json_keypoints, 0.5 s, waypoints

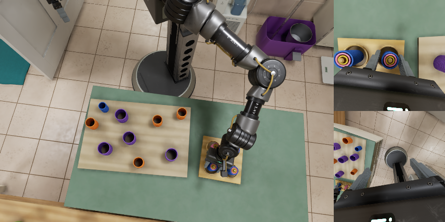R 453 59 428, 0 0 -100, 0 -100 0, 110. L 129 811 54, 28 28 -92, 71 -71 0, 49. Camera 363 748 1101, -14 -25 -96, -91 41 3
{"right": {"points": [452.9, 59.3, 547.6, 452.8, 124.2, 427.6, 452.8, -5.8, 427.7]}, "left": {"points": [95.8, 777.8, 164.1, 153.5, 786.4, 53.7, 104.5, 835.3, 53.6]}}

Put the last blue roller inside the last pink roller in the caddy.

{"right": {"points": [453.0, 59.5, 547.5, 452.9, 124.5, 427.5, 452.9, -5.5, 427.6]}, "left": {"points": [97.5, 776.2, 208.6, 155.2, 784.6, 98.2, 106.5, 833.7, 98.1]}}
